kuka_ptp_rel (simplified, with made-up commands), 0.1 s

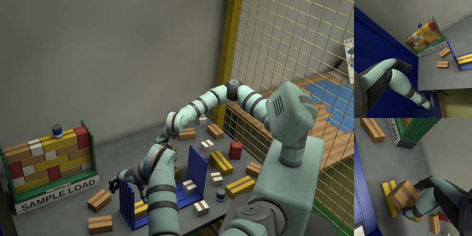R joints 83 55 -85 101 92 -90 100, 503 -183 158, -26 -11 -96, 96 -13 -25, 46, tips 13 10 105, 18 68 105, 3 68 105. L joints 71 93 -34 128 120 -104 89, 399 281 400, 0 0 -100, -100 0 0, 81, tips 13 10 103, 18 -89 104, 3 -90 105. Torso joints 330. Base. Camera 11 903 1188, 31 -75 -58, -91 -42 5

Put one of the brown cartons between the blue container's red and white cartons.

R: PTP_REL {A1 1.79, A2 -1.48, A3 -1.71, A4 1.87, A5 2.70, A6 -2.89, A7 8.38}
R: GRIP(31.1)
